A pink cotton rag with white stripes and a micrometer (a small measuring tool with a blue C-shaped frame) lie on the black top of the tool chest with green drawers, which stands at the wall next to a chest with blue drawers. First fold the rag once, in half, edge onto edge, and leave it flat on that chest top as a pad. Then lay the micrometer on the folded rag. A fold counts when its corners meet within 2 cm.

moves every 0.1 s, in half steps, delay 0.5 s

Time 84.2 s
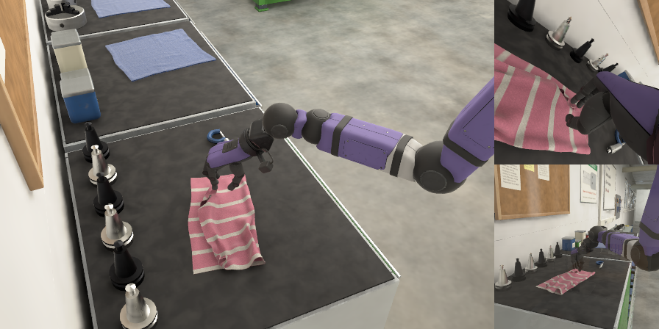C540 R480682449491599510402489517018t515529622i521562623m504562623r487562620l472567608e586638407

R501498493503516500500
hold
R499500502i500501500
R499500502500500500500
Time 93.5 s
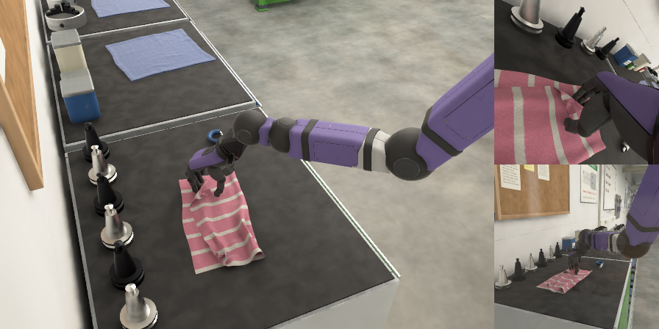C540 R469691455500600500407500537038t515519622i521572623m504572623r488572620l472575608e571631412

Rt500506500i500495499m500495500r500494500l500495500
Rt500506500i500498500m500495500r500494500l500495500
Rt500506500m500495500r500494500l500495500
Rt500506500i500499500m500495500r500494500l500495500
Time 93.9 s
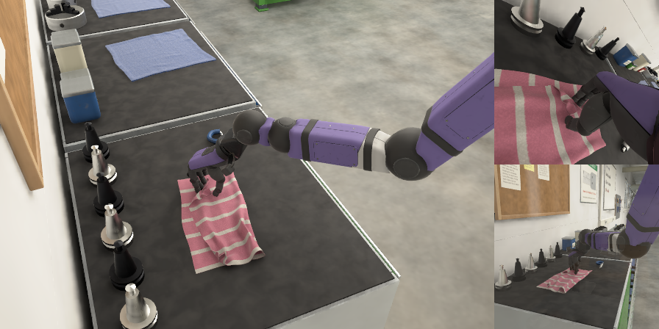C540 R469691455500600500407500537027t515523622i521565623m504566623r488564620l472570608e571631412

Rt500506499i500497499m500495500r500494500l500495500
Rt500506499i500496499m500495500r500494500l500495499
Rt500506500m500495500l500495499
Rt500505500i500502501m500495500
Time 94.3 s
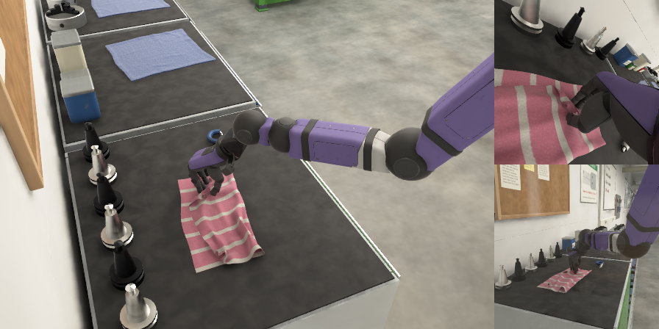C540 R469691455500600500407500537015t515530622i521560622m504560623r488557620l472562608e571631412

Rt500506500i500502501m500494500l501500500
Rt500507499
Rt500508499i500496499
Rt500503499
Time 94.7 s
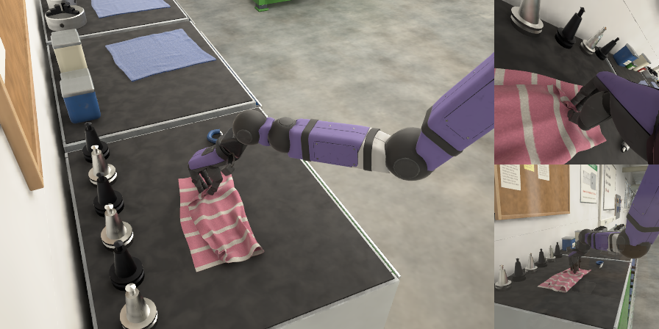C540 R469691455500600500407500537004t515536622i521557622m504554623r488549620l472556607e571631412

Rl500503501
Rl500504501
hold
hold
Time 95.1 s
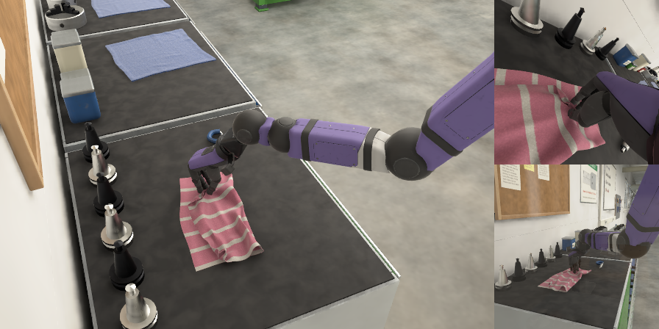C540 R469690455500600500407500537002t515538624i521559622m504551625r488548620l473555607e571631412

Rt500508497i500501500m500496498l500499500
Rt501516494i500497500m500494497
Rt503523490i500493498m501491496l500498500
Rt503525488i499490497m501491495
hold
Rt501521490l500499500
Ri500489497
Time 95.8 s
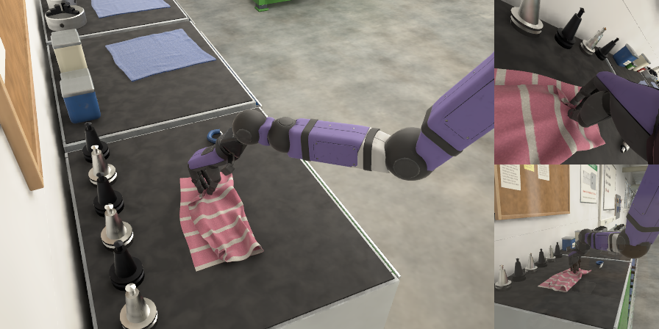C540 R469691455500600500407500537001t515538623i521559622m503550624r488548620l473558608e571631412

hold
Rl500499500
R500500500
R505486504
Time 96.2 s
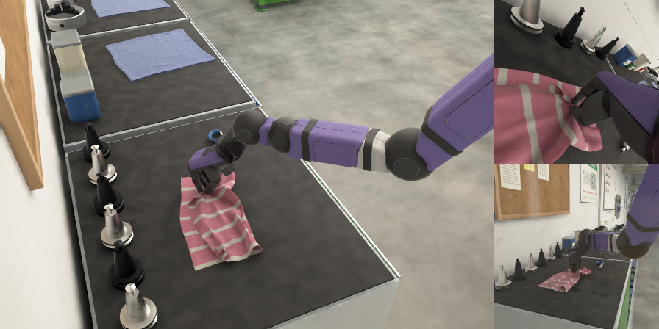C540 R469691455500600500407500537000t517543621i520560622m502549623r488548620l473556607e571631412

R512472508l500499500
R522458514500494500500
R528452516500488500500
R533450523500482500500l500499500
R533456520498480499500
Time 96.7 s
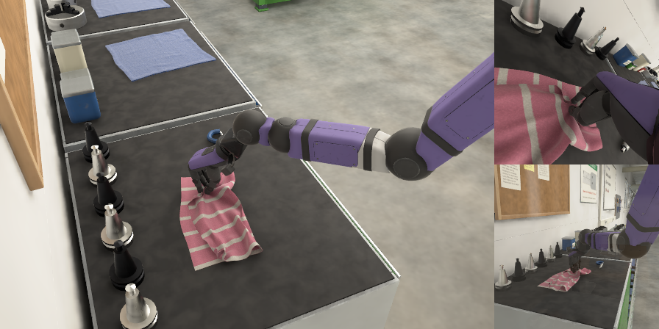C540 R470690455500600500407500537000t517544621i521560622m502548623r488548620l473555607e571631412

R525474517498484499500
Rl500499500
hold
R498500499
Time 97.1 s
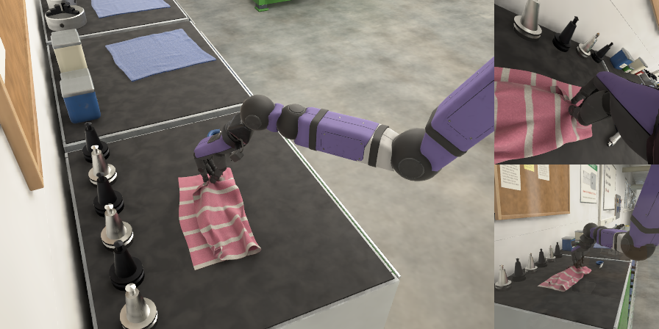C540 R475681458500600501405499530000t518544621i521560622m502548623r488548620l473554607e575633414

Rl500499500
hold
hold
R513500506l500499500
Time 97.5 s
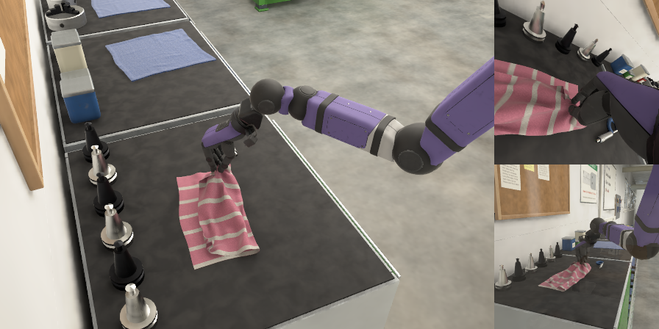C540 R478678460500600500403500523000t518544621i521560622m502548623r488548620l472553607e576632417

R527502515
R537506521
R534510522l500499500
R531514519
R528514516
R518508510l500499500
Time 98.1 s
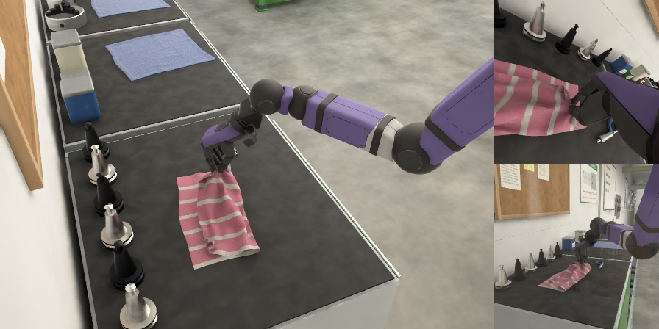C540 R479677460500600500403500523000t518544621i521560622m502548623r488548620l472552607e577633417

hold
hold
hold
R492508509
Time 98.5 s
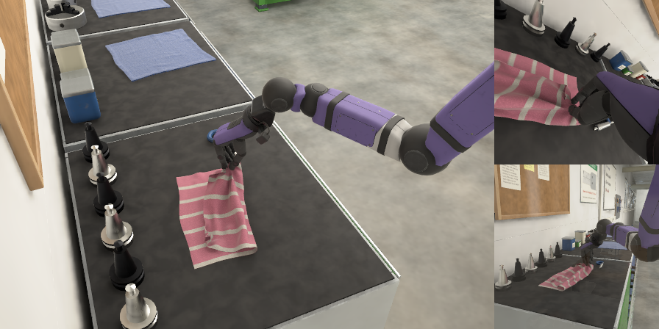C540 R486680464500600500403500524000t518544621i521560622m502548623r488548620l472551606e581634418

R484512515
R471510509499500502500
R466506497
R464510487500500500500
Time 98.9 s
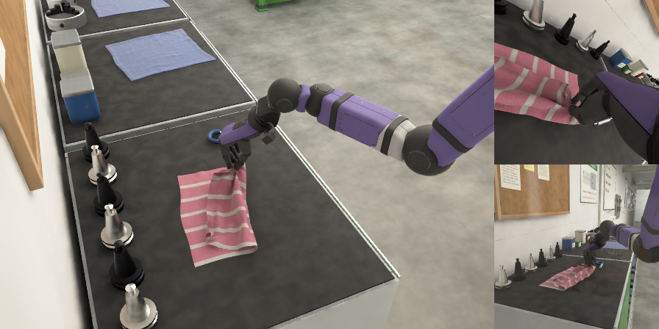C540 R488680465500600500403500523000t518544621i521560622m502548623r488548620l472550606e581634418

R465514488
R469518489
R474518491
R484512494
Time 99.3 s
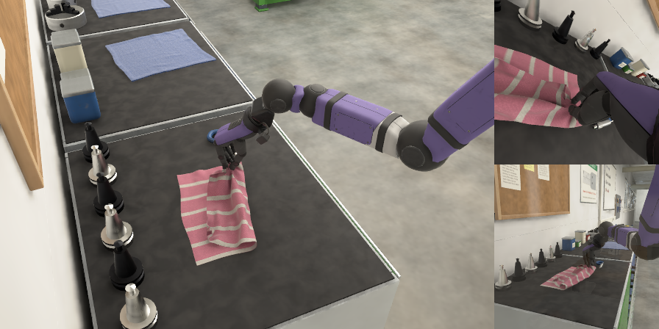C540 R483682467500600499403500523000t518544621i521560622m502548623r488548620l472550606e578632420

hold
hold
hold
hold
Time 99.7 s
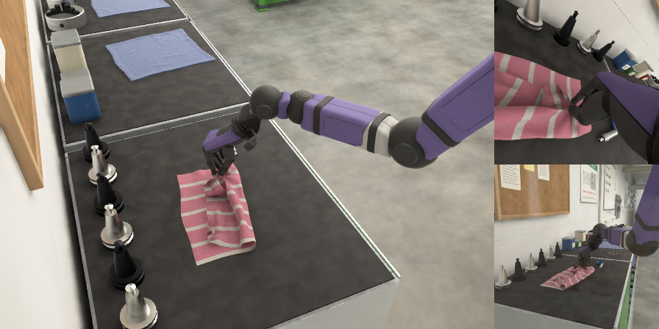C540 R477686465500600500403500523000t518544621i521560622m502548623r488548620l472550606e574630420

R497500500t500515493i499491498m502496498r499503500l500502500
R494502500t498500498i500501500m501508501r498513502l498510502
R490502502t498482501i500512501m501522501r499522501l499521502
R492504503t497475501i500516501m500525500r500523499l500520501
R490502502t498477501i500514500m501518499r501515498l502517499
R492502501t499489500m501509499r501508498l501509499
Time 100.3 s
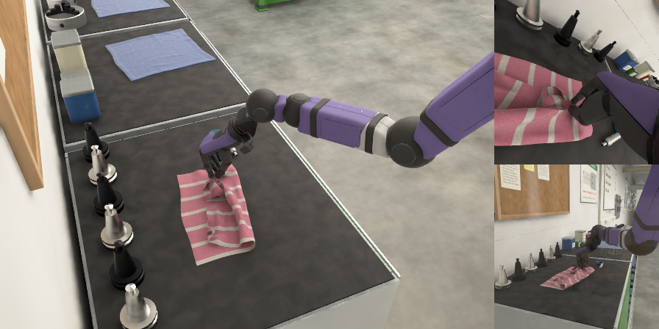C540 R476686464500600500403500523000t518544621i521560622m502548623r488548620l472550606e573630420

R492502501i500502499l501506499
R493502502
R493502502l500501500
R492502501
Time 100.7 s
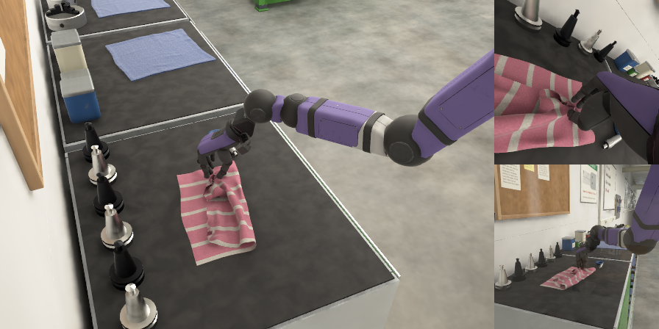C540 R474687465500600500403500524031t515526622i521573624m503571624r487571620l471571608e572629420

R490502502
R490502502
R493502502
R497502500
